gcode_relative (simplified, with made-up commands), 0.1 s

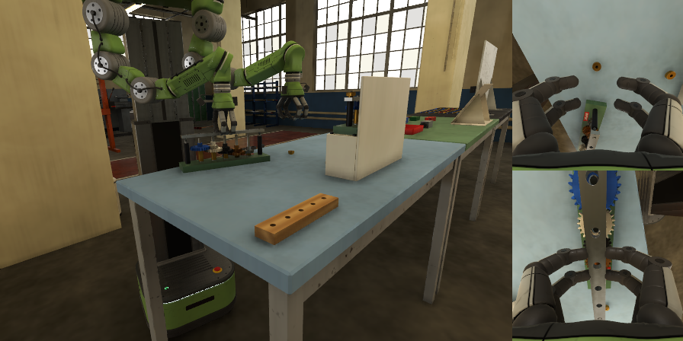R 385 105 970, 0 0 -100, -99 12 0, 19, tips 18 -18 130, 18 16 130, -18 17 130, -18 -18 130. L 394 405 1004, 0 0 -100, 100 7 0, 50, tips 18 33 132, 18 -33 132, -18 -32 132, -18 33 131. Base. Camera 1320 -308 1118, -83 48 -27, 51 86 -3

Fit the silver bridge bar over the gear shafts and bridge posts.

T1 G91 G1 X0.1 Y-0.1 Z-1.4 A0.2 B0.0 C0.0 S3.5
T2 G91 G1 X0.0 Y0.0 Z0.0 A0.0 B0.0 C0.0 S50.0
